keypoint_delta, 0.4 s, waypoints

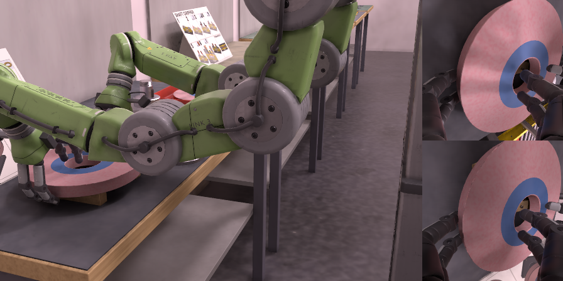R -255 384 1067, -19 85 -50, -31 -53 -79, 83, tips 18 -52 146, 18 48 147, -18 48 147, -18 -50 146. L -316 385 916, 20 85 49, 31 -53 79, 85, tips 18 48 147, 18 -53 146, -18 -53 146, -18 48 147. Base. Camera 439, -1 33 95, 100 2 0

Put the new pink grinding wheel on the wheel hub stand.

R500490497494491488505509514t500517500i500500500m500500500r500508500 L503490501494508489503492513t500500500i500515500m500515500r500499500 B500500500
